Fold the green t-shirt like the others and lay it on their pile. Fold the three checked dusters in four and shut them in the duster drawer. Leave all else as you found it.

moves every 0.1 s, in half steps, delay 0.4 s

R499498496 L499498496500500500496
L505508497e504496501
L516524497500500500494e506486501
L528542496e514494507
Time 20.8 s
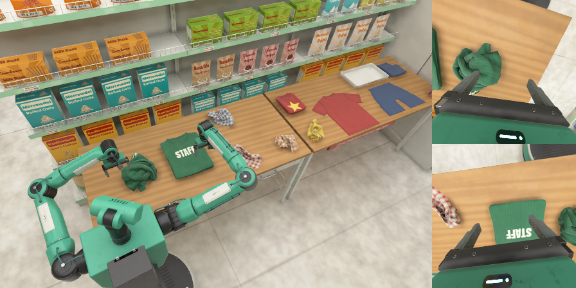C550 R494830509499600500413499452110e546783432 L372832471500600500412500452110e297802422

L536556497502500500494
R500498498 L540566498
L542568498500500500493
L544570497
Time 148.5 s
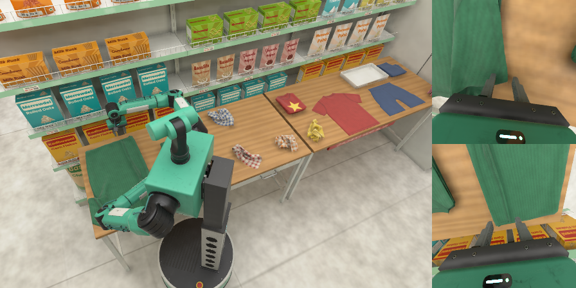C550 R360830542496600506410499457050e447783575 L430883466488599494590513543038e379817396

L495500495500500500490
L495502495500500500495
L495502495
L495502495502500500495
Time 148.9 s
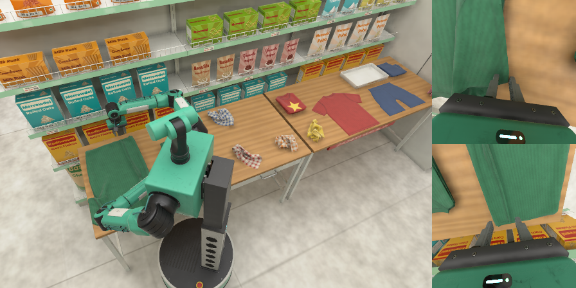C550 R360830542496600506410499457050e447783575 L428883465488599494590513542024e379817395

L495502495
L495502495
hold
hold
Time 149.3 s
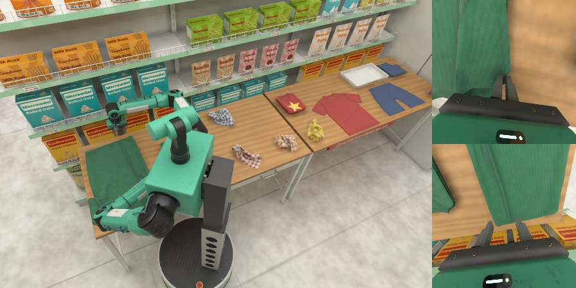C550 R360831542496600506410499457050e447783575 L427883465489599494590513542008e378817394

hold
hold
hold
L499488496502500498500
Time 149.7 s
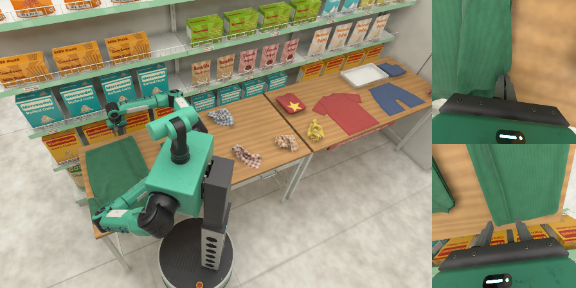C550 R360831542496600506410499457050e447783575 L426884464489599495590512543002e377817393

L499472496502500491500
L495456497505500487500
L491444498509500484500
L484444491509502484500
L477446486507502486500
L470452484506500489500
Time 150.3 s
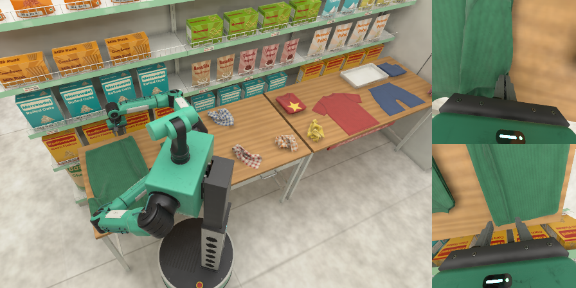C550 R360831542496600506410499457050e447783575 L426880464493600496590508543002e376816391

L468456482504500489500
L463462479504500489500
L461466477504500489500
L456474474506500489500
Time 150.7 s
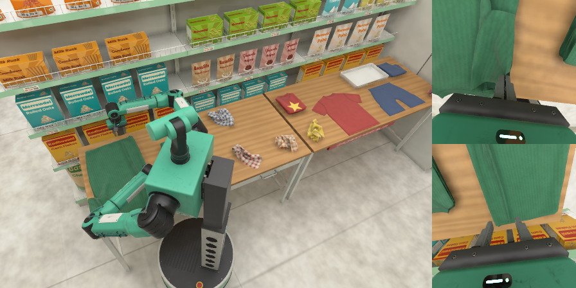C550 R360830542496600506410499457050e447783575 L422869463503600502591497542002e370812383

L452482473506500489500
L450496473506500489500
L450508475506500489500
L450516475506500489500
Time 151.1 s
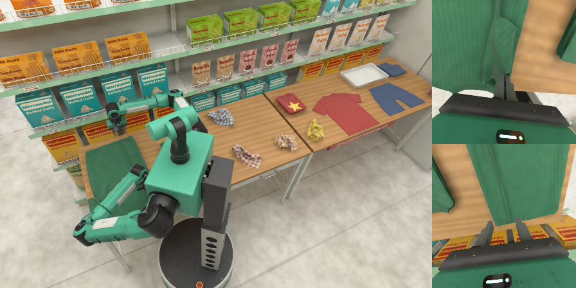C550 R360831542496600506410499457050e447783575 L413860458512599505590487542002e365807373

L452520475504500489500
L454524476504498491500
L459528478506498491500
L459530478506500489500
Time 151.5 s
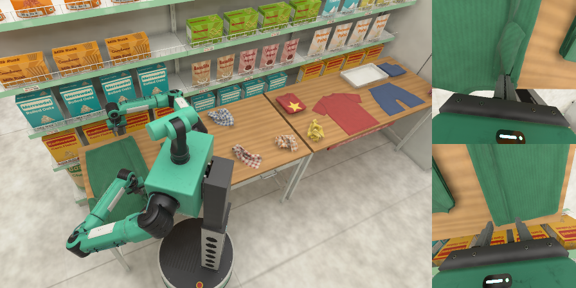C550 R360830542496600506410499457050e447783575 L402860453521597510588477541002e363804360

L459532478506500489500
L461534479506500491500
L464538483506500491500
L469538488504500491500
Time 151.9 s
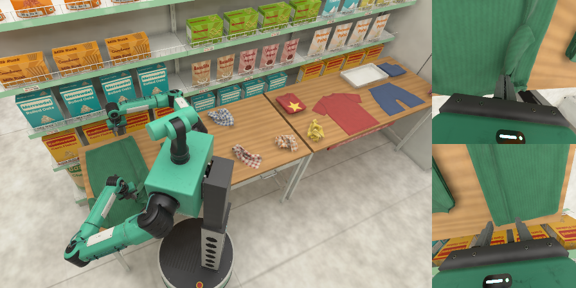C550 R360831542496600506410499457050e447783575 L393865449527595513586470541002e364804350

L476536491503500493500
L484526493503500495500
L491516494
L495508495
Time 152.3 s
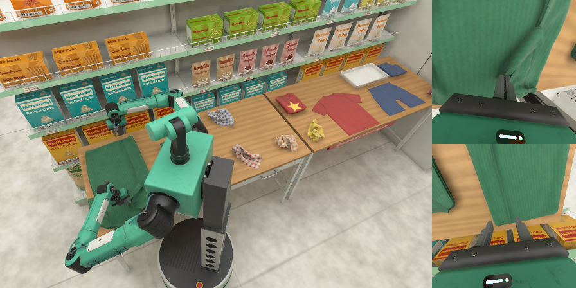C550 R360830542496600506410499457050e447783575 L384873445535592517584462539002e367806344

hold
hold
hold
hold
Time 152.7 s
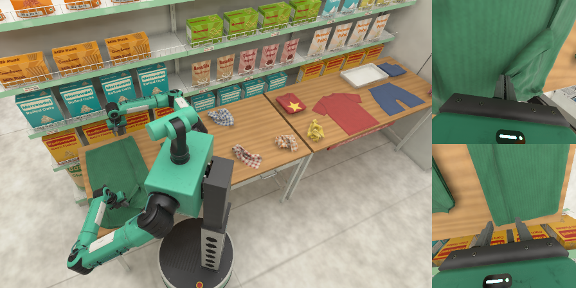C550 R360830542496600506410499457050e447783575 L380879444539590518582457538002e368808343

L493502497502500498500
L485506495
L482508493
L485508495
L491504496
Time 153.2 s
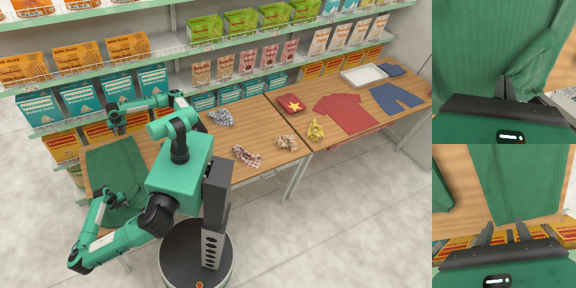C550 R360830542496600506410499457050e447783575 L380880444539590518582457538002e368808343

hold
hold
hold
hold
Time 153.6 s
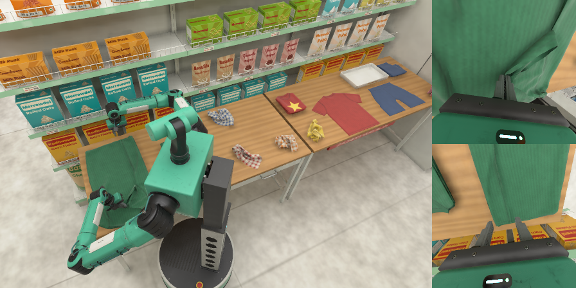C550 R360831542496600506410499457050e447783575 L376881443539590519581456538002e368808344

hold
L500498498500500498520
L497494496
L495488495500500500516
L493486493
L490486492500500502500
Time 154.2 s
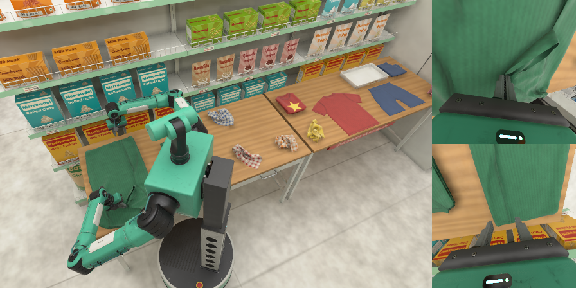C550 R360830542496600506410499457050e447783575 L376881443539590519581456538003e368808344

L486478491499500504500
L482464489496500509500
L482448493493500516500
L487436498490500520505
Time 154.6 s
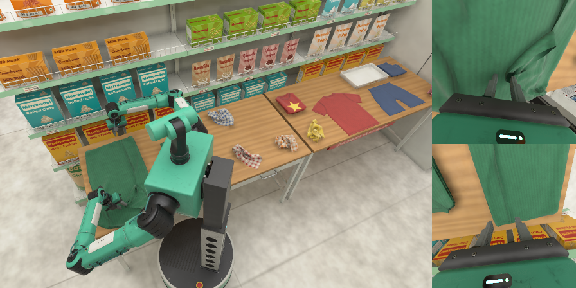C550 R360830542496600506410499457050e447783575 L374879442540590518581456538028e368807343

L500434512490500522500
L515438524490500522497
L527446533490500520500
L533452540491500518500
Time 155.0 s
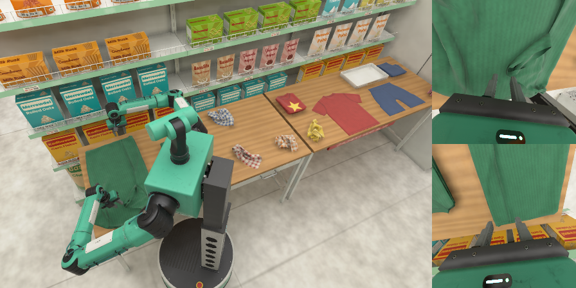C550 R360830542496600506410499457050e447783575 L370871441532594515585465540030e365802342

L535464540493500514500
L533472534494500511500
L528480527496500509500
L522486518
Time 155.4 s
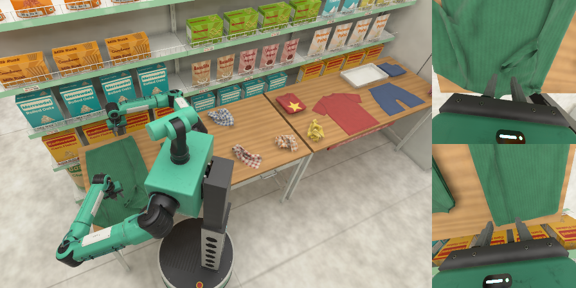C550 R360830542496600506410499457050e447783575 L374858447516598508589482542030e360796348

L514494507498500502500
hold
hold
hold
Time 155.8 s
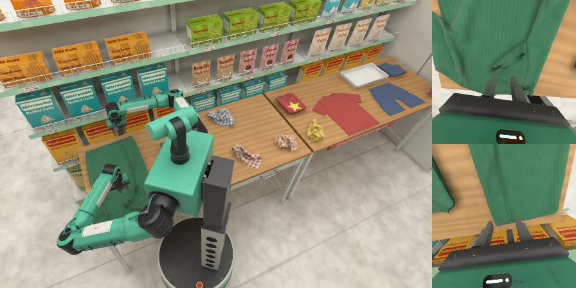C550 R360831542496600506410499457050e447783575 L379853454509600504590490543030e358794359

L514502507500500500503
L528506517500500502497
L546510525
L555516530498500502493
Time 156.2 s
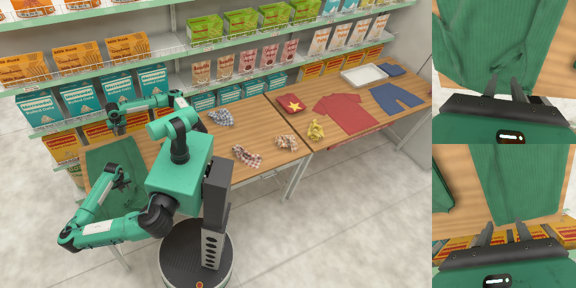C550 R360830542496600506410499457050e447783575 L381853455508600503590492543030e358794362

L555522532497500505500
L553528532
L549536531499500504500
L540542529499500506495
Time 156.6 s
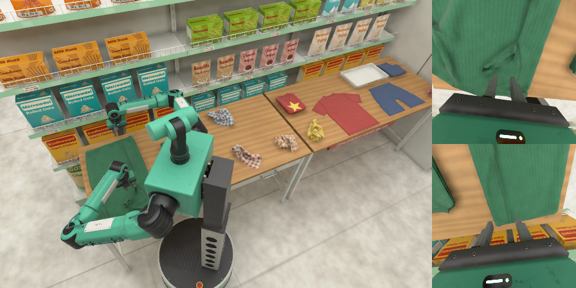C550 R360831542496600506410499457050e447783575 L388855459507600503590492543025e359796366

L525552524497502507500
L509558516499502506500
L492562510
L478560504
